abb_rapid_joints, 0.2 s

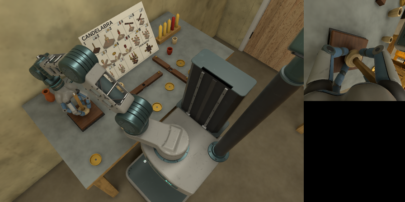R joints 67 5 38 91 -4 81 -130, 225 -440 61, -14 48 -86, 50 79 36, 49, tips 0 -36 157, 32 0 157, 0 32 156, -36 0 157. Torso joints 595. Base. Camera 330 137 938, -37 -36 -86, -71 71 1
MoveAbsJ [67.3,4.7,38.2,91.2,-3.9,80.8,-130.1], vmax, fine, tool0;
g_MoveTo 48.7;
Set_thumb [0.0,-36.1,157.4];
Set_index [32.0,0.0,156.6];
Set_middle [0.0,31.6,156.3];
Set_ring [-35.9,0.0,157.0];
Set_torso [594.9];
Set_base [0.0,0.0,0.0];

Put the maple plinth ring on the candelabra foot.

MoveAbsJ [67.2,4.9,37.3,91.1,-4.2,81.7,-129.8], vmax, fine, tool0;
g_MoveTo 67.2;
Set_thumb [0.0,-45.2,157.4];
Set_index [43.2,0.0,157.6];
Set_middle [0.0,42.7,157.3];
Set_ring [-45.5,0.0,157.0];
Set_base [0.1,0.0,0.0];
